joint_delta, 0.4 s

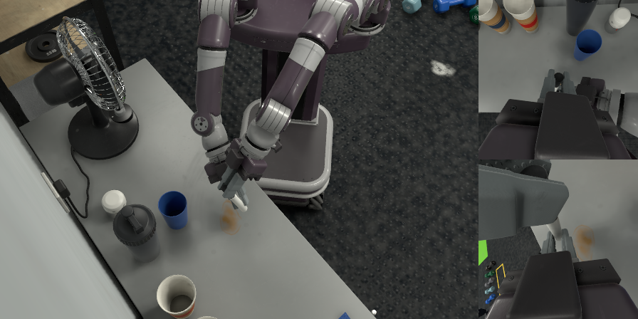R joints 2 28 63 47 101 30 -102, 653 -98 83, 67 47 -58, 33 -88 -33, 16. L joints -23 65 -14 62 23 33 -49, 670 -126 178, 45 -42 -79, -80 -58 -14, 16. Torso joints 713. Camera 1234 1 1286, -50 -9 -86, -14 99 -2

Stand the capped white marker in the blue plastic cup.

R503492505499508503495484 L498504499492488509511484
